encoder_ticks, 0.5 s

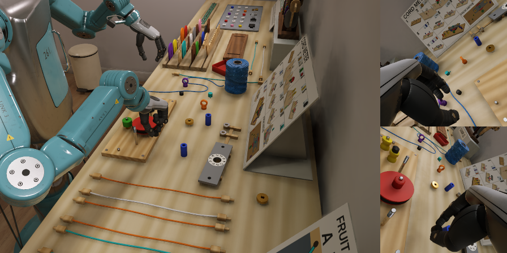R joints 26 49 -37 130 41 -71 19, 405 -175 98, 0 -1 -100, 81 59 0, 4, tips 16 32 124, 18 58 125, 7 45 63. L joints 31 41 -29 135 36 -92 34, 426 188 163, 0 -1 -100, -96 29 0, 32, tips 15 -23 124, 22 -70 125, 4 -71 125. Torso joints 326. Base. Camera 376 -909 643, 14 79 -59, 98 -18 -1
2346,2606,1625,3524,2514,1242,2266,4,16,32,124,18,58,125,7,45,63,2402,2517,1722,3579,2456,997,2436,32,15,-23,124,22,-70,125,4,-71,125,326,0,0,2048

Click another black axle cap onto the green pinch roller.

2406,2515,1549,3559,2513,1168,2238,0,19,50,118,19,41,119,7,45,63,2401,2517,1722,3579,2456,997,2435,32,15,-23,124,22,-70,125,4,-71,125,326,0,0,2048
